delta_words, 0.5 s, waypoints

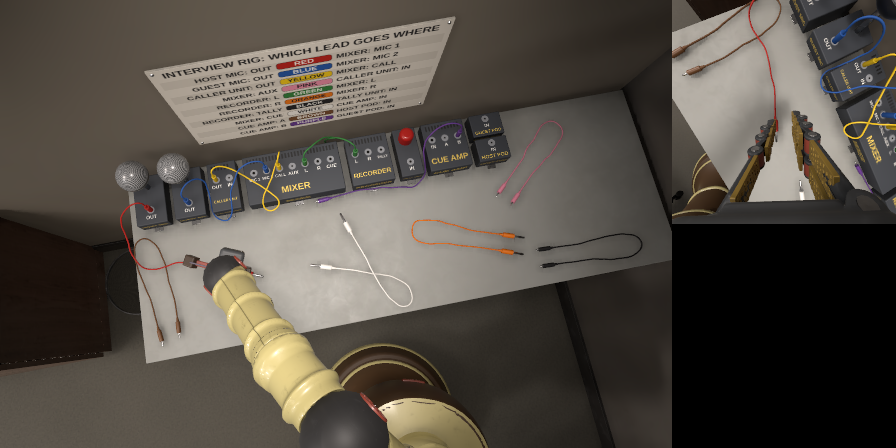R -265 1157 145, -18 96 20, 23 -16 96, 26. Base. Camera 1294, -1 98 21, 100 1 0

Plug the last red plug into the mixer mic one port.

R right 48 down 34 near 14 tipnear 11 cw 1 tipright 13 B500500500
